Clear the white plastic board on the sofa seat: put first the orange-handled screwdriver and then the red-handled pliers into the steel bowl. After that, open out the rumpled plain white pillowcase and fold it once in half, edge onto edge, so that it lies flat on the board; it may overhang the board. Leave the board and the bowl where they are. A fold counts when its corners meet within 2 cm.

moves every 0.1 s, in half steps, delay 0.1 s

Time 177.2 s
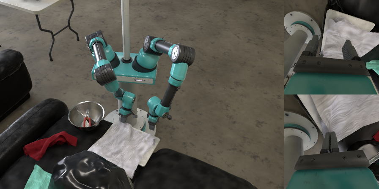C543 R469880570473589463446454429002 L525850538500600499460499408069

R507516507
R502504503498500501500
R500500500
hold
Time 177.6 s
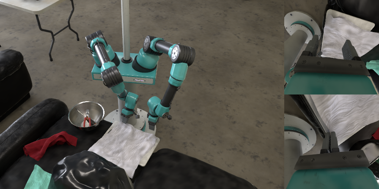C543 R471883572470587460447450431002 L525850538500600499460499408069

hold
hold
L499512503499504506497
L497524507499508513491
L497534509498512518500
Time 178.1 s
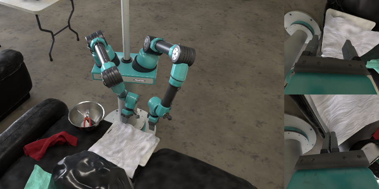C543 R471883571470587460447450431002 L525852539495600499458497410069

L495538511494514521484
L494542513492516524500
L493544514489516527488
L494544516484516527500
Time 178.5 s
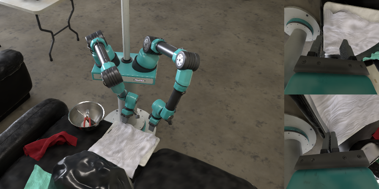C543 R471883571470587460447450431002 L523860541480598496450486415049

L492540517484516527492
L494530513487512523500
L499520506488506515500
L501516504488504511500
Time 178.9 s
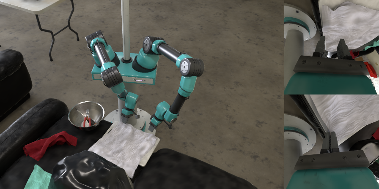C543 R471883571470587460447450431002 L522868544461591488446467423037

L501516504488504511500
L499516506488504511491
L498520508481506515500
L502526513473506520497
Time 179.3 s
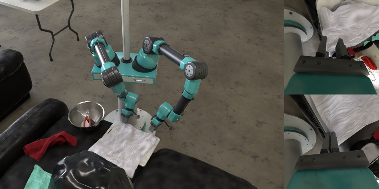C543 R471883571470587460447450431002 L522872546452586480447454429028

L505524511467504519500
L507520510466504518500
L511516509468500514500
L513514508469498511500
